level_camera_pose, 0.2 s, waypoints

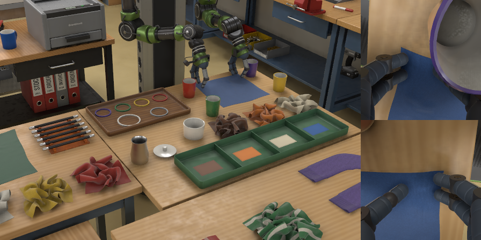R 105 986 2038, 0 100 0, -52 0 85, 31, tips 0 -25 146, 12 24 146, -12 24 146. L 297 986 2150, 0 100 0, 66 0 -75, 31, tips 0 24 146, 12 -24 147, -12 -24 147. Base. Camera 1003, 1 50 86, 100 -1 0
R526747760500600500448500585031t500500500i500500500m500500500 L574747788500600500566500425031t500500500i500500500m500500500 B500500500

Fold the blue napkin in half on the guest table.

R526747760500600500448500585024t500505500i500496500m500495500 L574747788500600500566500425022t500494500i500505500m500505500
